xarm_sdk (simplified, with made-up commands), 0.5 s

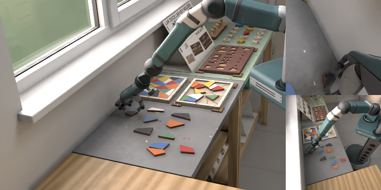R 487 543 22, 15 -8 -99, 43 90 -1, 32, tips 16 14 113, 16 77 107, 6 44 74. Base. Camera -1030 974 866, 85 -28 -44, -34 -94 -8
arm.set_servo_cartesian([487.5, 543.4, 22.1, -179.5, 9.9, 154.5])
arm.set_gripper_position(280)
arm.move_thumb(15.9, 14.1, 113.4)
arm.move_index(16.0, 77.4, 107.2)
arm.move_middle(6.4, 44.0, 74.1)
base.move(0.0, 0.0, 0.0)

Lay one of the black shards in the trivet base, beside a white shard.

arm.set_servo_cartesian([493.2, 545.8, 17.5, -180.1, -1.4, 138.4])
arm.set_gripper_position(266)
arm.move_thumb(15.4, 15.8, 106.8)
arm.move_index(15.6, 78.5, 107.4)
arm.move_middle(6.4, 43.3, 74.0)
base.move(0.1, 0.0, 0.0)
